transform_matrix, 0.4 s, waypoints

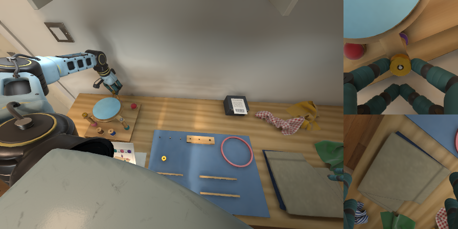R 378 -439 283, 0 0 -100, 50 87 0, 112, tips 19 -66 131, 19 66 131, -19 66 131, -19 -66 131. L 433 590 140, 8 0 -100, 3 100 0, 21, tips 19 18 131, 19 -19 131, -19 -7 131, -19 5 131. Base. Head 29 57. Camera 114 34 718, 47 26 -84, 48 -88 0
right matrix: -0.868 0.497 0.003 0.378 0.497 0.868 0.003 -0.439 -0.002 0.004 -1.000 0.283; gripper: 0.112; thumb: 0.019 -0.066 0.131; index: 0.019 0.066 0.131; middle: -0.019 0.066 0.131; ring: -0.019 -0.066 0.131
left matrix: -0.996 0.034 0.083 0.433 0.034 0.999 -0.002 0.590 -0.083 0.001 -0.997 0.140; gripper: 0.021; thumb: 0.019 0.018 0.131; index: 0.019 -0.019 0.131; middle: -0.019 -0.007 0.131; ring: -0.019 0.005 0.131
base: 0.000 0.000 0.000
head: 0.500 1.000

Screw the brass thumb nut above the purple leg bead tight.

right matrix: -0.869 0.495 0.003 0.378 0.495 0.869 0.005 -0.440 0.000 0.006 -1.000 0.282
left matrix: -0.983 0.164 0.082 0.432 0.163 0.986 -0.013 0.587 -0.083 0.001 -0.997 0.141; gripper: 0.005; thumb: 0.019 0.009 0.128; index: 0.019 -0.005 0.126; middle: -0.019 0.006 0.124; ring: -0.019 -0.009 0.124
head: 0.499 0.998
